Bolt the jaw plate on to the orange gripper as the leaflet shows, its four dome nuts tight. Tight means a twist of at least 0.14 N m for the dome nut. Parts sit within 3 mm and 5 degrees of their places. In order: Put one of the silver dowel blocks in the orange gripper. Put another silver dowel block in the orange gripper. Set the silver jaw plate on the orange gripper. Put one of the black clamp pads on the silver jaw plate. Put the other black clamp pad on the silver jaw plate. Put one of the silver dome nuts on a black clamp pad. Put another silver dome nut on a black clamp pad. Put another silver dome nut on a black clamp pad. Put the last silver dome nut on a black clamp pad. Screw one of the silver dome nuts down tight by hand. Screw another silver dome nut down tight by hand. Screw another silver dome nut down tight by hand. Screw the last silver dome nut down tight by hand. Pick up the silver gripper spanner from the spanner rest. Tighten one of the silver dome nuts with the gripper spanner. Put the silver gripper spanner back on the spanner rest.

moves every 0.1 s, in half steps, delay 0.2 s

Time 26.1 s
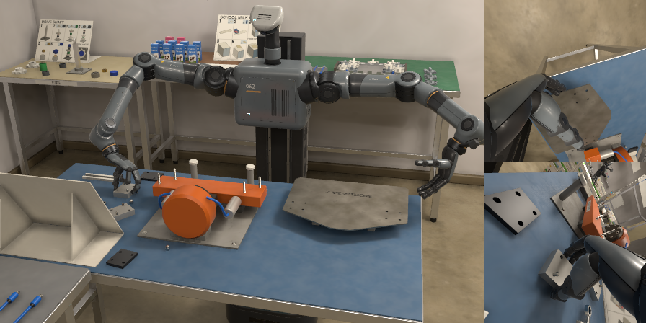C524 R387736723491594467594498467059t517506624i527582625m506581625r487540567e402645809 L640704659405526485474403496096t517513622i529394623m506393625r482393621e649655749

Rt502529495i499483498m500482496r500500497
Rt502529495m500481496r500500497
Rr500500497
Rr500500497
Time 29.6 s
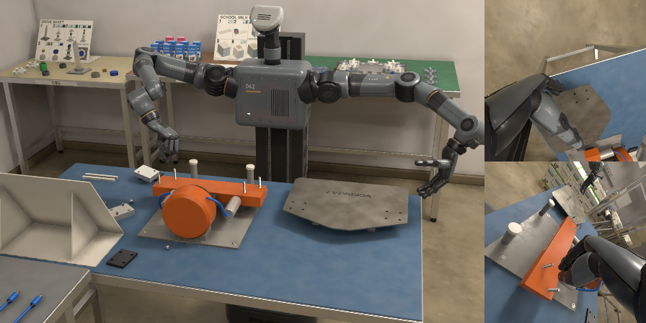C524 R431698706490597477595502469000t517539623i524554625m506552625r487540567e403638808 L640704659405526485474403496096t517513622i529394623m506393625r482393621e649655749

Rt503519492i499488495m500490495r500500497 B460500500
Ri499489495 B450500501
Rt501509497i500494498m500497498r500500497 B444500501
Rt500501499i500499499m500501500r500500497 B444500501
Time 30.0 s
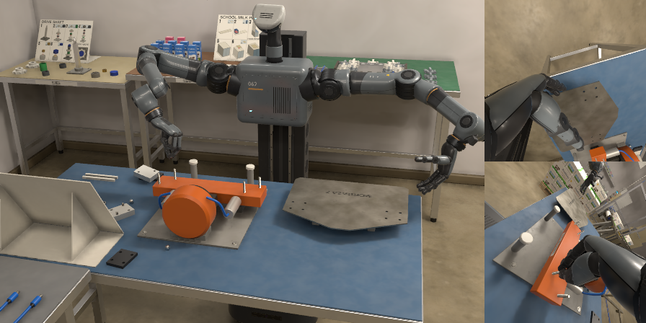C524 R434698718490597478595502469000t517542623i524551625m506549623r487540565e406639818 L643704670405526486474403496096t517513622i529394623m506393625r482393621e651655758

Rr500500497 B449500500
Rt500501499i500498499r500500497 B459500500
Rr500501499 B472500500
hold
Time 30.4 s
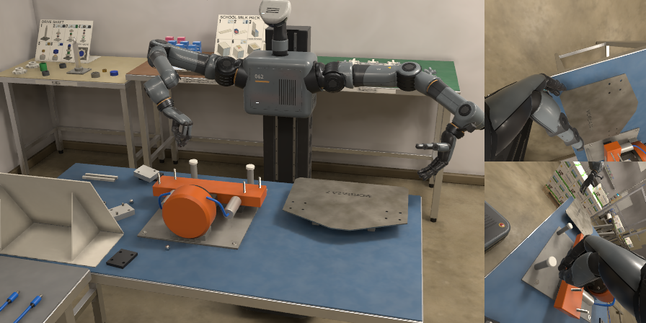C524 R441697741490597477595502469000t516541623i524552624m506550624r487540561e412638840 L650703693405526485474403496096t517513622i529394623m506393625r482393621e658655781

hold
hold
hold
Rr500500501
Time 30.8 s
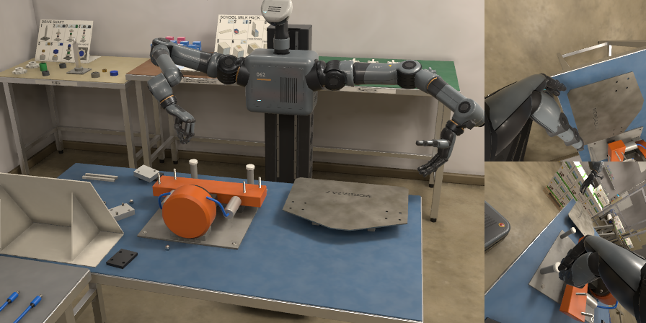C524 R443698745490597477595502469000t516541622i524552625m506550624r487541560e415638847 L651704697405526485474403496096t517513622i529394623m506393625r482393621e660655788

hold
hold
hold
Rt501503500
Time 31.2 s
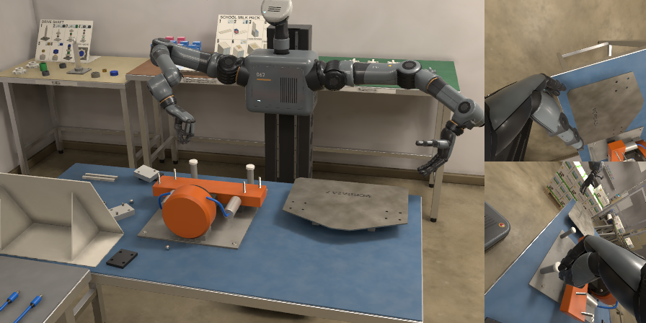C524 R443697745490597477595502469000t516541622i524552625m506550624r487541561e414638847 L651703698405526485474403496096t517513622i529394623m506393625r482393621e660655788

hold
R499498502500502500500
R492500502503508499500t500492502i501508502m500510503r500500501
R483502501505518499500t500473502i502525502m500529503r500499504
